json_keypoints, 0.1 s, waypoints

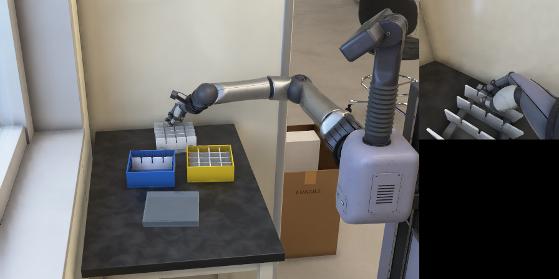R 557 -482 45, 57 3 -82, 5 -100 0, 0, tips 13 33 104, 21 43 105, 5 43 104, -8 34 49. Base. Camera 559 1257 845, -7 -89 -44, -100 8 0
{"arm": {"points": [488.0, -485.0, 143.1, 556.2, -471.9, 44.7, 557.2, -491.8, 44.8], "thumb": [12.9, 33.3, 103.7], "index": [21.4, 42.7, 105.0], "middle": [5.0, 43.3, 104.3], "ring": [-8.3, 33.8, 49.1]}, "base": [0.0, 0.0, 0.000]}

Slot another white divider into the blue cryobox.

{"arm": {"points": [488.4, -484.5, 165.6, 556.0, -471.4, 66.8, 556.9, -491.4, 66.8], "thumb": [15.7, 52.7, 94.9], "index": [17.6, 33.0, 100.5], "middle": [4.4, 35.7, 100.1], "ring": [-8.3, 34.3, 48.2]}, "base": [0.1, 0.3, 0.000]}
